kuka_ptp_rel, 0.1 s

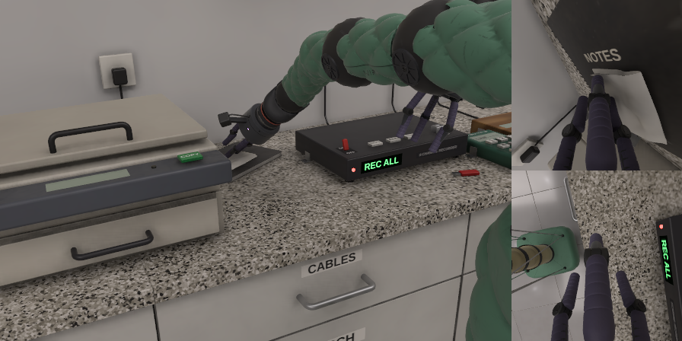R joints -6 22 26 105 13 24 -117, 478 -31 142, 7 43 -90, 93 30 21, 60. L joints -2 93 -4 32 -83 36 -5, 889 186 36, 67 37 -64, -56 -31 -77, 28. Torso joints 336. Camera -223 590 454, 85 -36 -38, -40 -91 -4

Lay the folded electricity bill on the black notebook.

L: PTP_REL {A1 0.06, A2 0.50, A3 -0.18, A4 -0.47, A5 0.17, A6 -0.03, A7 -0.25}
